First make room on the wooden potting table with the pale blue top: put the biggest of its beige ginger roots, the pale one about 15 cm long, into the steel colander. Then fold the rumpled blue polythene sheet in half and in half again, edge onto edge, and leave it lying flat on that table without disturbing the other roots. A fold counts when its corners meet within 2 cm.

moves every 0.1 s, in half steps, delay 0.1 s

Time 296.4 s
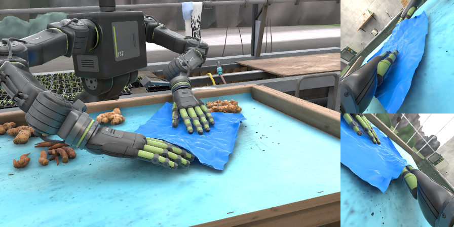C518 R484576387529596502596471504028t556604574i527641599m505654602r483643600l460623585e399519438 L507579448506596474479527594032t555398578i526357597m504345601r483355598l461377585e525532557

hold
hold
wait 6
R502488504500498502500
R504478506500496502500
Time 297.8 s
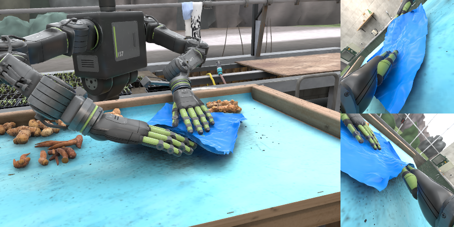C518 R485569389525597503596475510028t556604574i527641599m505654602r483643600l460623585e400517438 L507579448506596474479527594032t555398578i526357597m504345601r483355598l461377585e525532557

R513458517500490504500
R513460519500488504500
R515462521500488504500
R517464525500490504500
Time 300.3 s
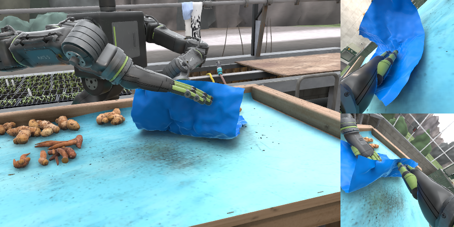C518 R496550405519598506594480527028t556604574i527641599m505654602r483643600l460623585e404512437 L507579448506596474479527594032t555398578i526357597m504345601r483355598l461377585e525532557

R518490533500498500500e500492498
R518494533498496502500
R518494533498496504500
R516496529
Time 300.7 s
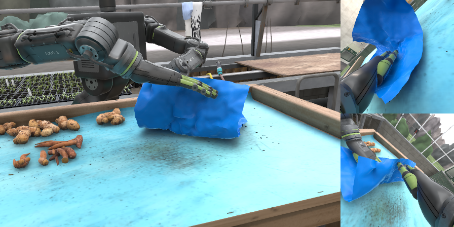C518 R500549412519598506594481529028t556604574i527641599m505654602r483643600l460623585e404511437 L507579448506596474479527594032t555398578i526357597m504345601r483355598l461377585e525532557

R511498523500500502500
R505498514
hold
hold
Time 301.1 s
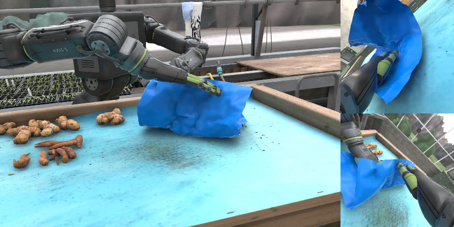C518 R502549416516598506594483529028t556604574i527641599m505654602r483643600l460623585e405511436 L507579448506596474479527594032t555398578i526357597m504345601r483355598l461377585e525532557

hold
hold
R504496508500498506500
R509496517501496512500
R516494527503494520500
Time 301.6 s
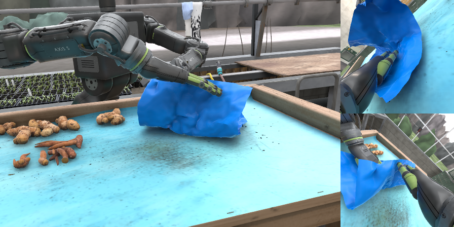C518 R503549417514599506594485531028t556604574i527641599m505654602r483643600l460623585e405511436 L507579448506596474479527594032t555398578i526357597m504345601r483355598l461377585e525532557

R520496533504492526500
R522496535504490530500
R522502533502492532500
R524506529502492534500
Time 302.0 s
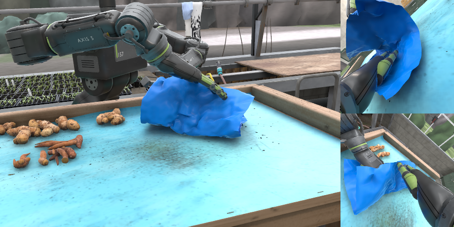C518 R506549424493599509593503536028t556604574i527641599m505654602r483643600l460623585e416509435 L507579448506596474479527594032t555398578i526357597m504345601r483355598l461377585e525532557

R523508525502494532500
R517506521501496524500
R509504515501496518500
R504500508
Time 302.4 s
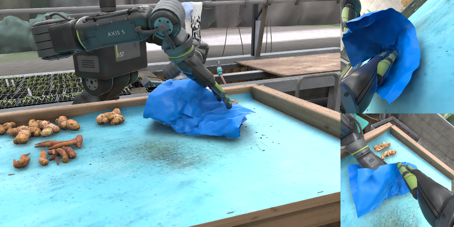C518 R509550428472596508589522540028t556604574i527641599m505654602r483643600l460623585e430507437 L507579448506596474479527594032t554398578i526357597m504345601r483355598l461377585e525532557

hold
hold
hold
hold
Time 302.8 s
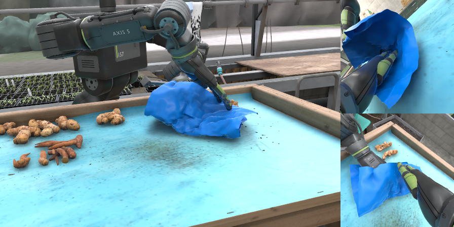C518 R509551429470595509588524541028t556604574i527641599m505654602r483643600l460623585e433507437 L507579448506596474479527594032t554398578i526357597m504345601r483355598l461377585e525532556

R500500502
hold
R500500502
hold
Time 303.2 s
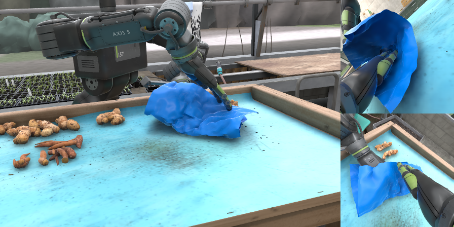C518 R510551429470595509588524541028t556604574i527641599m505654602r483643600l460623585e433507437 L507579448506596474479527594032t554398578i526357597m504345601r483355598l461377585e525532556

hold
hold
hold
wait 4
R502504506500500506500e514492503
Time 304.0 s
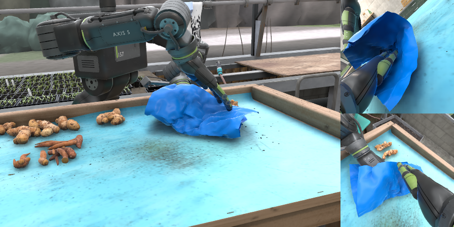C518 R510551429470595509588524541028t556604574i527641599m505654602r483643600l460623585e433507437 L507579448506596474479527594032t554398578i526357597m504345601r483355598l461377585e525532556

R505512510499500512500
R509520513499498516500
R509526511499498516500
R507528510499498514500
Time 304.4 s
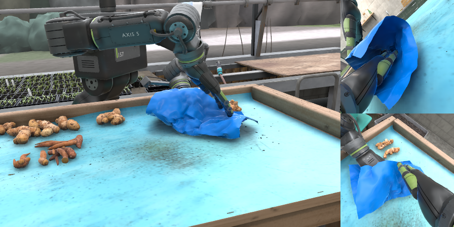C518 R511554430462592508585532541028t556604574i527641599m505654602r483643600l460623585e438506438 L507579448506596474479527594032t554398578i526357597m504345601r483355598l461377585e525532556

R504526508499498510500
R502520506500498506500
R500516504
hold
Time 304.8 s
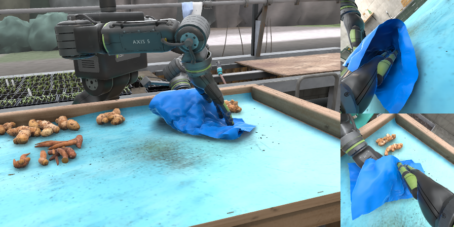C518 R511560431456589507583538542028t556604574i527641599m505654602r483643600l460623585e443508440 L507579448506596474479527594032t554398578i526357597m504345601r483355598l461377585e525532556

hold
hold
hold
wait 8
L502496506
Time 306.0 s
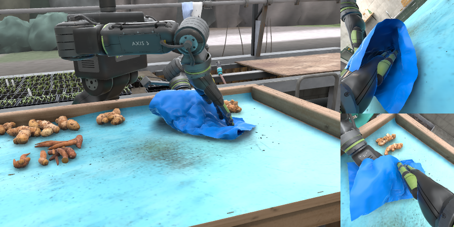C518 R512560431457590507583536542029t556604574i527641599m505654601r483643600l460623585e443508440 L507579448506596474479527594032t554398578i526357597m504345601r483355598l461377585e525532556

L499488510
R500502504 L493484512502496500500
L485484513500494500500
L479490513502492500500
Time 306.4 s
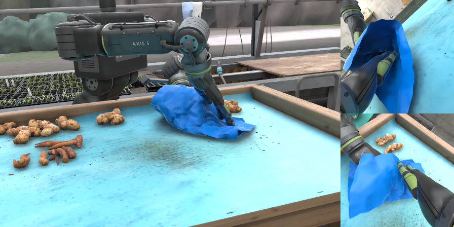C518 R512560431457590507583536542029t556604574i527641599m505654601r484643600l460623585e443508440 L506577449506597475477526594031t554398578i526358599m504346602r483357600l461377585e525532557

L475494513502492500500
L473496510502492500500t500500499
L475498511502490500500
L475496513500490500500
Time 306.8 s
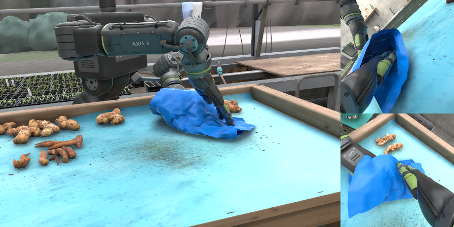C518 R512560431457590507583536542029t556604574i527641599m505654601r483643600l460623585e443508440 L501576451508597476471525593031t553398578i526358599m504346602r483357600l461377585e524532556

L473496512500492500500t502500500
L475502511500492500500
L479506509500494500500
L488512507502496500500t501501501
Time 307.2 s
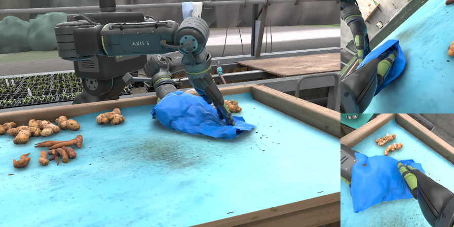C518 R512560431457590507583536542029t556604574i527641599m505654601r484643600l460623585e443508440 L496576453509597477465525590030t554397578i526358599m504346602r483357600l461377585e522534555

L496514504
L500510502e496500498
Le500496500
hold
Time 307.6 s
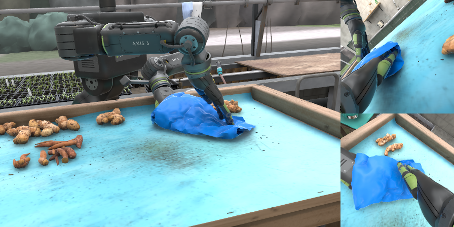C518 R512560431457590507583536542029t556604574i527641599m505654601r483643600l460623585e443508440 L495578454509597477464525590032t554398578i526357597m504345601r482356598l461377585e521535554

hold
hold
R498494502
R498486502
R496482506500496502500
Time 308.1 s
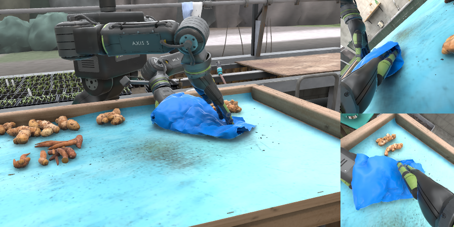C518 R511560431456590507583537542029t556604574i527641599m505654601r483643600l460623585e443508440 L495578454509597476464525590032t554398579i526357597m504345601r482356598l461377585e521535554

R493482510500492502500
R491488514500486502500
R491494517500482500500
R495504514500486500500
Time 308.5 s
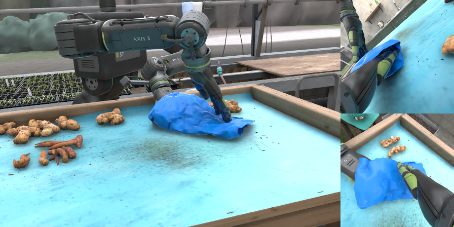C518 R510557433455589504579538548028t556604574i527641599m505654602r483643600l460623585e443507440 L495578453510597476464525590032t554398579i526357597m504345601r483356598l461377585e521535554

R498512506500492500500
R498514504
R500512504500498500500
hold
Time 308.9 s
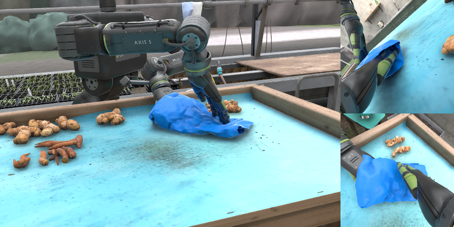C518 R510560434455589502576537553029t556604574i527641599m505654602r483643600l460623585e443508440 L495578453510597477464525590032t554398579i526357597m504345601r483356598l461377585e521535554

R498502502
hold
hold
hold
R500494502
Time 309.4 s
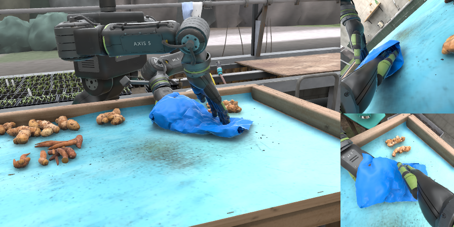C518 R510560434456590502576536553029t556604574i527641599m505654601r483643600l460623585e442509440 L495578454510597477464525590032t554398579i526357597m504345601r482356598l461377585e521535554

R498488504
R496486506498496502500
R492486506498492500500
R490490507500490500500
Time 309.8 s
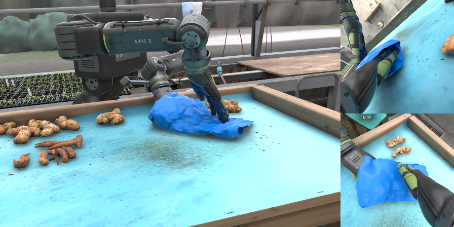C518 R509558434455589500575537554029t556604574i527641599m505654602r483643600l460623585e442508440 L495578453510597476464525590032t554398579i526357597m504345601r482356598l461377585e521535554

R487496511500490500500
R491504510500492500500
R496508506
R498510504500498500500
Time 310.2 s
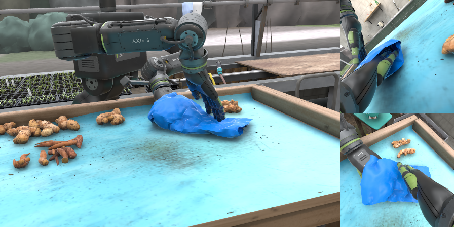C518 R507559435456590497572537559028t556604574i527641599m505654602r483643600l460623585e441508439 L495578454510597477464525590032t554398579i526357597m504345601r482356598l461377585e521535554

R500508504
R500504504
hold
hold
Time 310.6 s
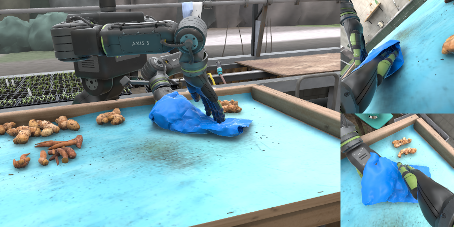C518 R507560436456590497572537560029t556604574i527641599m505654602r483643600l460623585e441509439 L495578454510597477464525590032t554398579i526357597m504345601r482356598l461377585e521535554

hold
R500498502500502506500
R500494504501502510500
R502490504503502510500e524490507 Le496502498
R502488506503504510500
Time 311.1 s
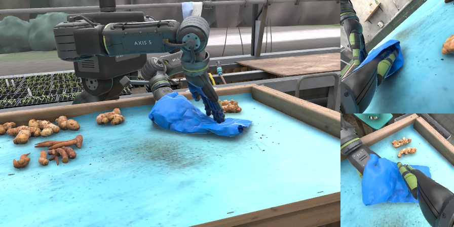C518 R507559436453588499571539559029t556604574i527641599m505654601r483643600l460623585e442509439 L495578453510597477464525590032t554398579i526357597m504345601r482356598l461377585e521535554

R498490508502500508500
R493494510500496506500
R491494510500494504500
R491496510500494504500
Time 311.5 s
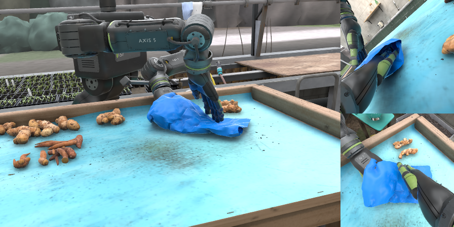C518 R507558437448586500568542560028t556604574i527641599m505654602r483643600l460623585e445507440 L495578454510597477464525590032t554398579i526357597m504345601r483356598l461377585e521535554

R494500508
R498506506
hold
hold
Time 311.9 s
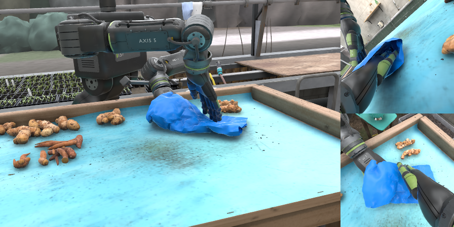C518 R506558438448585499567542561028t556604574i527641599m505654602r483643600l460623585e444507440 L495578454510597477464525590032t554398579i526357597m504345601r483356598l461377585e521535554

hold
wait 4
R498504502 L500502504
L500496506
L497488510506500502500
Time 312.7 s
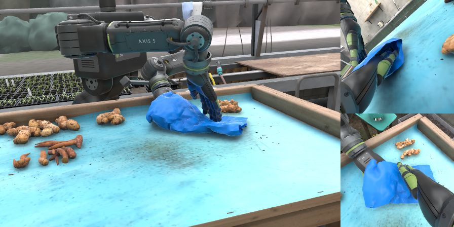C518 R506558438448586499567541561029t556604574i527641599m505654602r484643599l460623585e444508440 L495578454510597477464525590032t554398579i526357597m504345601r482356598l461377585e521535554

L493480516506502502500
L487478521508502502500
L482480527510500505500
L478482531510500505500e506482498
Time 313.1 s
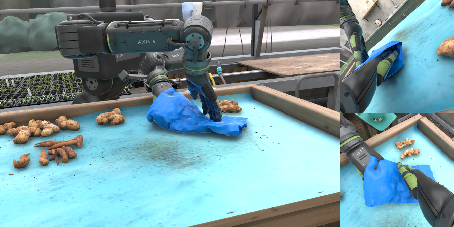C518 R506558438449586499567541562029t556604574i527641599m505654602r484643599l460623585e444508440 L493575457508598481464520591031t554398579i526358599m504346602r483357600l461377585e522533554

L478484533512502505500
L478486533512502505500
L478484533512502505500
L476484535512502503500
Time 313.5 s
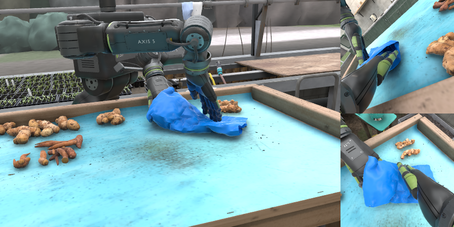C518 R506558438449586499567541562029t556604574i527641599m506654602r484643599l460623585e444508440 L488572464504599489465511593031t554398579i526358599m504346602r483357600l461377585e524530555

L474482535512502503500
L474480533510502505500
L474480533510502505500e502474494
R500502504 L474480535510502503500e506460494
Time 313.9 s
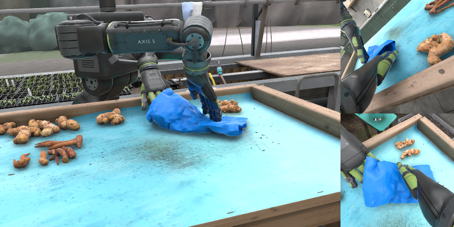C518 R506558438449586499567541562029t556604574i527641599m505654601r484643599l460623585e444508440 L482568471501600497466503594031t554398579i526358599m504346602r483357600l461377585e524529554

L472480534508502502500e502468494
L470480532506502502500
L472478532506502502500
L472476532e502474496
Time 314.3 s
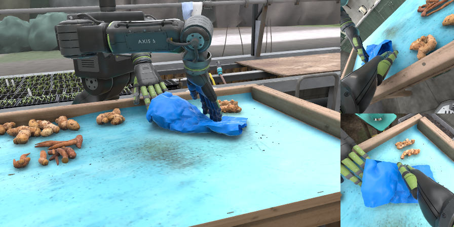C518 R506558438448586499567541562029t556604574i527641599m505654602r484643599l460623585e444508440 L476564478499600502467498594031t554398579i526358599m504346602r483357600l461377585e525523554

L476464529500502500500e502454494
R498502504 L480456525496502500500e506442498
L485458519496500500500e502450498
L491470514496500498500e500462498
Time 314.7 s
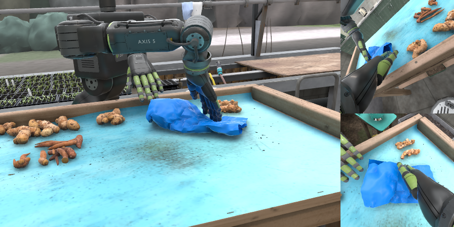C518 R506558438449586499567541562029t556604574i527641599m505654602r484643599l460623585e444508440 L472557483499600501468499595031t555398579i526358599m504346602r483357600l461377585e526514553

L494482508e498480496
Le500494500
hold
hold
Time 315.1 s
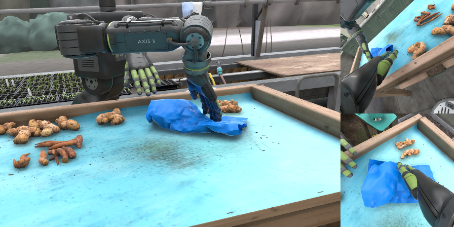C518 R506558438449586499567541562029t556604574i527641599m505654601r484643599l460623585e444507440 L471554484500600500468500595031t554398579i526358599m504346602r483357600l461377585e526509553

hold
hold
Re504502502 L502494492e496490498
L503490480498500500500e492480494
L504482462496500500500e483468487
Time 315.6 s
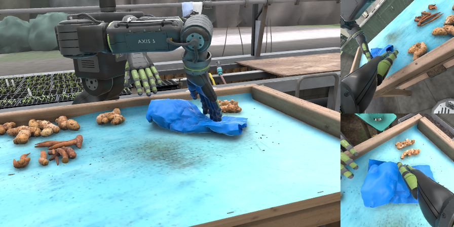C518 R506559438449586499567541562029t556604574i527641599m505654601r484643599l460623585e444507440 L471554483500600500468500595031t554398579i526358599m504346602r483357600l461377585e526508553

L509476444494500500500e481474485
L522484437494500498500e481492485
L532494436494500498500e485506487
L542506440494502498500e490512491
